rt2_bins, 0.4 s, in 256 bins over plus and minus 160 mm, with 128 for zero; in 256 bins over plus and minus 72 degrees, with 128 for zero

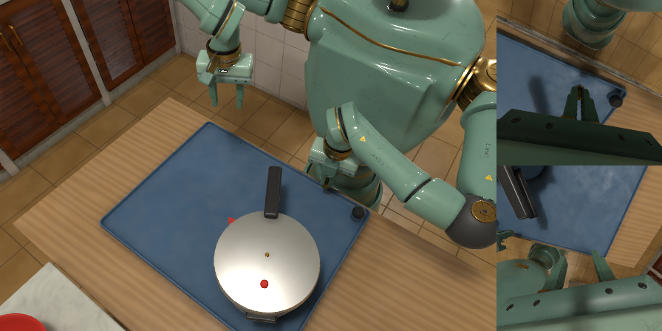R 400 -209 259, 0 0 -100, 54 -84 0, 46. L 317 45 83, 0 0 -100, -26 97 0, 8. Base. Camera 847 217 846, -46 -37 -80, -64 77 0

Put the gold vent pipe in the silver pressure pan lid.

0 128 128 128 128 128 128 148 138 128 137 128 128 132 255 128 128 128
